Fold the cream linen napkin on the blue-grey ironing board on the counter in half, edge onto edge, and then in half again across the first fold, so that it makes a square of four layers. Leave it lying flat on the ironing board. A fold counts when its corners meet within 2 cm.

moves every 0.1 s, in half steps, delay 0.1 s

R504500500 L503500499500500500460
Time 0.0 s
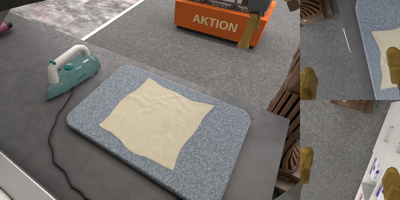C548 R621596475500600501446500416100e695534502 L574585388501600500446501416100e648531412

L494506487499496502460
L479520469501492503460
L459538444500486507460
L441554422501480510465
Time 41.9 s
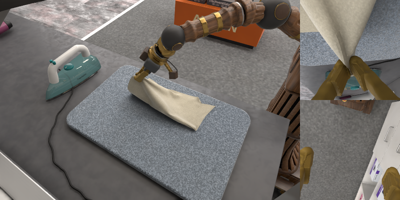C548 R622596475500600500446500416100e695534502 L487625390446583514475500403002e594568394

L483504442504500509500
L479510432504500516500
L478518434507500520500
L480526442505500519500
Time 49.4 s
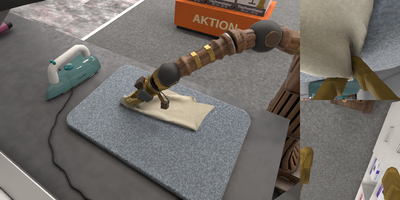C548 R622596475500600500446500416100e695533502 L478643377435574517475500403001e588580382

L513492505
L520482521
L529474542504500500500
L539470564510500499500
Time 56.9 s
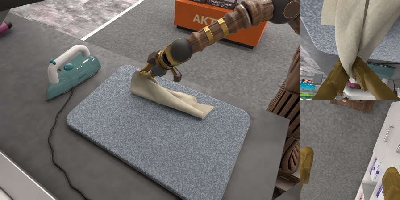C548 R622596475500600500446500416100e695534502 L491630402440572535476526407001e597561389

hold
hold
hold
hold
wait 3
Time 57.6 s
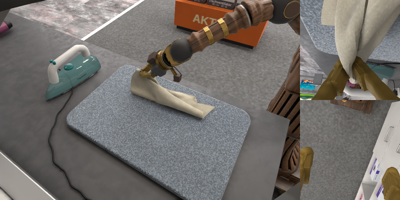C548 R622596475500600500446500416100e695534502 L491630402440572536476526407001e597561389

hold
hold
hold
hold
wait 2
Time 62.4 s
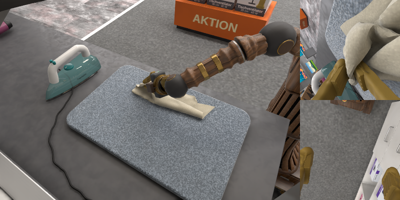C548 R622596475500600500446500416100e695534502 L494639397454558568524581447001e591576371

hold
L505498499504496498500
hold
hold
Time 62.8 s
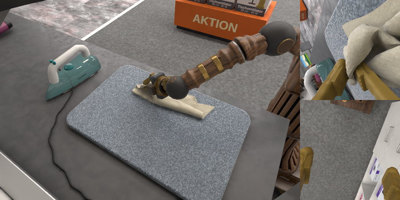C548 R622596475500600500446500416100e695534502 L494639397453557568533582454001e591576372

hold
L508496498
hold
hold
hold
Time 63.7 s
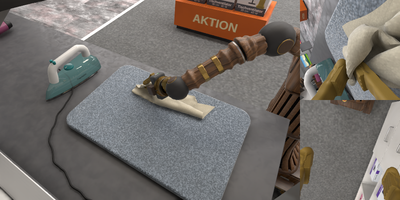C548 R622596475500600500446500416100e695534502 L494639397454556568533583454001e591576371

hold
L505504496
L502508492
L499514486
L497514477
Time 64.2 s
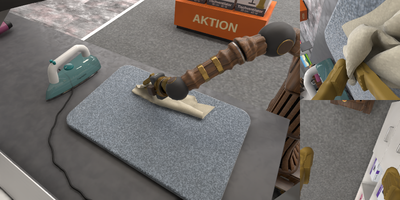C548 R622596475500600500446500416100e695534502 L494640397454556568533583454001e591577371

L495512472
L493508468497500501500
L490502466487504506500
L488500465474510513500
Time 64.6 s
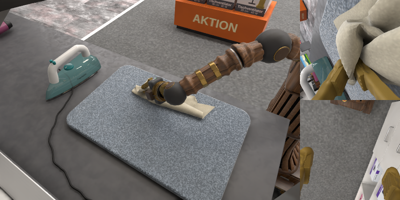C548 R622596475500600500446500416100e695534502 L492642393454557568533582454001e589581370

L489496468464514518500
L489496471458516520500
L489496471457516522500
L489496471457516522500
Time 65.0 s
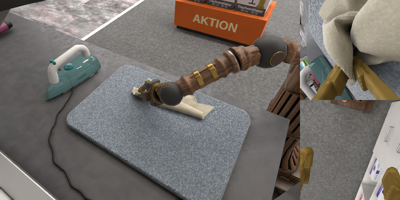C548 R622596475500600500446500416100e695534502 L489642388454563562524577440001e588585370

L492496470456516523500
L494496471456518523500
L494494474456518523500
L494494474456518521500
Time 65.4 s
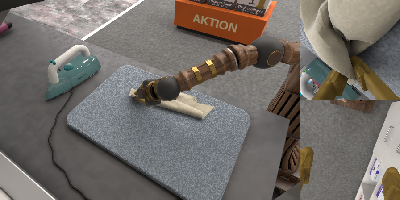C548 R622596475500600500446500416100e695534502 L486642384451570551509563423001e588587371

L494496474456516521500
L495498472455516522500
L497498473456516523500
L498496476456516523500
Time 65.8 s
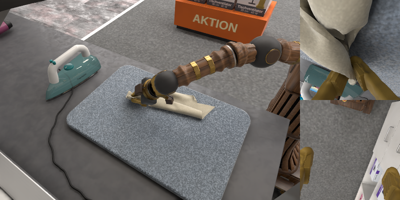C548 R622596475500600500446500416100e695534502 L482642380447575539495544410001e587587373

L497494477456516523500
L497494477456516523500
L499496478456516523500
L499496481457514522500e492516537
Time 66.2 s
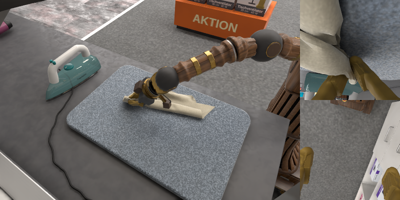C548 R622596475500600500446500416100e695534502 L480642376441576527483521404001e588584376

L504496486469510514500e492524530
Le489534526
hold
hold
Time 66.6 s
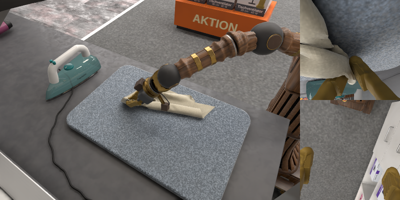C548 R622596475500600500446500416100e695534502 L478642374436575517475501403001e588581380

L511498497499500502500
hold
hold
hold
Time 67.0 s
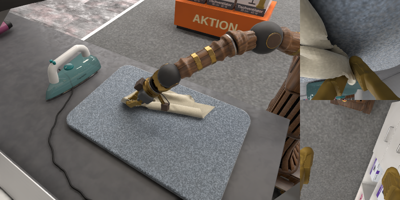C548 R622596475500600500446500416100e695533502 L478642374436575517475500403001e588580381

hold
hold
hold
hold
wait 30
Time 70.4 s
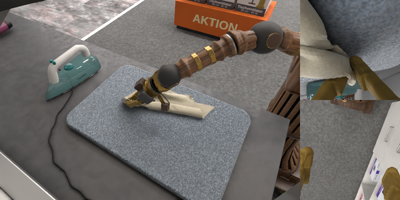C548 R622596475500600500446500416100e695533502 L478642374436575517475500403002e588580381

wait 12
L511494497502500501524
L509492496499500502532
L504490498494500503500
L500488500485500505500
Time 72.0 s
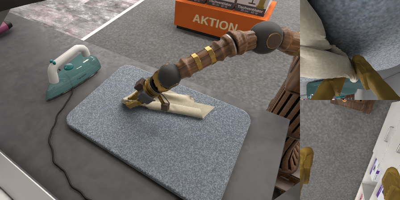C548 R622596475500600500446500416100e695533502 L478642374436575517475500403017e588580380

L498494503478500506500
L501502503474498506500
L504512500479498504500
L507518492
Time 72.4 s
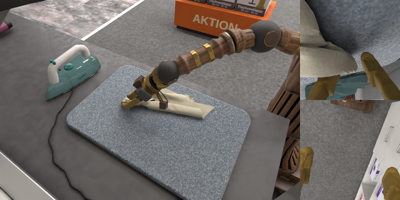C548 R622596475500600500446500416100e695533502 L477641375434574510475490404034e588581384

L508518491
L509516489497500501500
L509510492
L510502494
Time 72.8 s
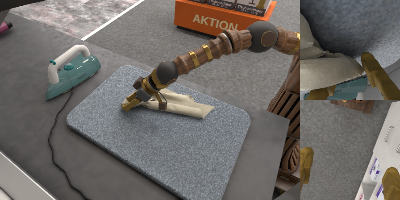C548 R622596475500600500446500416100e695533502 L476644374433574505475485404034e587583385

L510492494
L511480493
L515456495
L519432495500500500495
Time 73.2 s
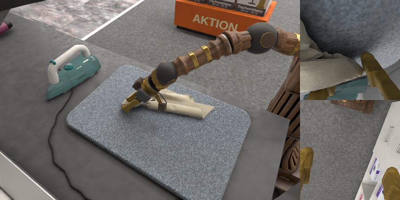C548 R622596475500600500446500416100e695533502 L476644374434575505475484404034e587584385

L532424497499504497500
L543430497497508494500
L563444499494516487500
L579458507489524480500
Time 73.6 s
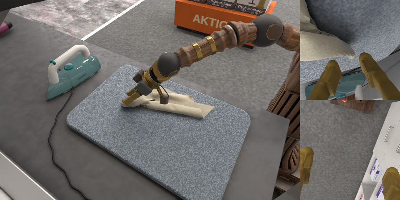C548 R622596475500600500446500416100e695533502 L478634374435575506473484405029e590576385

L592474512487530474500
L598488515485532470500e512480528
L601498517486534469500e510486531
L602504520484534468500
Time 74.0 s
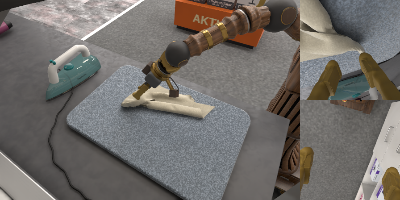C548 R622596475500600500446500416100e695533502 L490629375444583509459482411029e595565387

L602506520484536468500
L602508520484534468500
L600508519484534468500
L602508520484534468500
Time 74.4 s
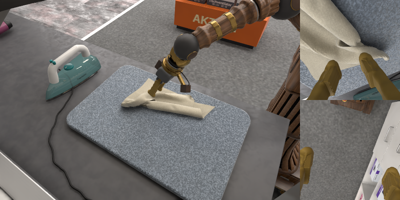C548 R622596475500600500446500416100e695534502 L504630378460591511441483421029e599558391

L602508520484536468500
L600512519485536466500
L598516518485536466500
L596524514484534468500
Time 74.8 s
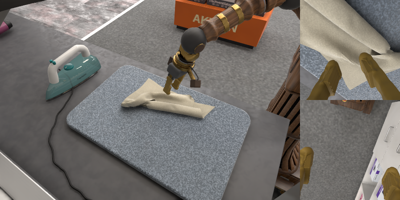C548 R622596475500600500446500416100e695534502 L519632382478597508425488435029e604553395

L586532511487532471500
L573536505487526474500e483532537
L556534503492520482500e479536532
L541530501494512487500e478534526
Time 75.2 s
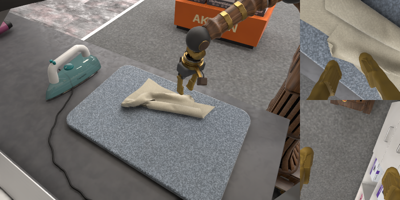C548 R622596475500600500446500416100e695534502 L532636384494600503414496449029e606552399

L525520501e478530517
Le478528510
hold
L505500499
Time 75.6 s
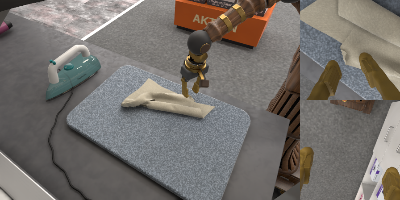C548 R622596475500600500446500416100e695533502 L537640384499600501411500454029e606552402

hold
hold
L508512498
L511528497
L511536497
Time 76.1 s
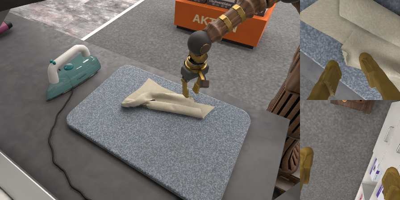C548 R622596475500600500446500416100e695533502 L537640384500600501411500454029e606552402

L508532498
L509522501
L511512502500500500489
L514506504
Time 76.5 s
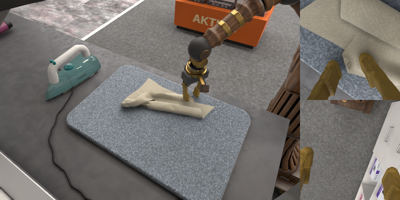C548 R622596475500600500446500416100e695533502 L538646384500600501411500454029e605553401

L514502504500500500488
L511502502
L507504500
L504506498
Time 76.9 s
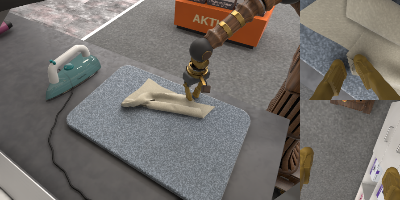C548 R622596475500600500446500416100e695533502 L539647385500600500411500454013e606553402

L499508497500500500487
L496506495
L496504495
hold
